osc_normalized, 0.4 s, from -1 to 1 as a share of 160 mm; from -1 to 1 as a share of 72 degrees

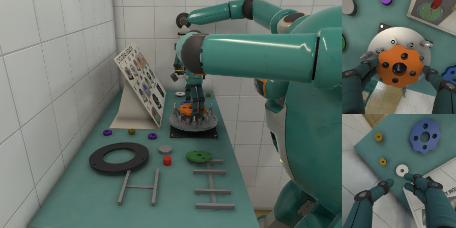R 447 -546 123, 0 0 -100, 44 90 0, 21, tips 0 -20 146, 12 19 147, -12 19 146. L 376 -191 86, 0 1 -100, 37 -93 -1, 94, tips 0 59 146, 12 -49 147, -12 -55 147. Base. Camera 325 733 452, 13 -91 -39, -99 -14 0

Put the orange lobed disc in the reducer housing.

[0.000, 0.000, 0.000, 0.000, 0.000, 0.000, 0.67, 0.000, 0.000, 0.000, 0.000, 0.000, 0.000, 0.000, 0.000, 0.000, 0.002, 0.000, -0.029, 0.000, 0.000, 0.000, -0.25, 0.000, 0.000, 0.000, 0.000, 0.000, 0.000, 0.000, 0.000, 0.000, 0.000, 0.000, 0.000]
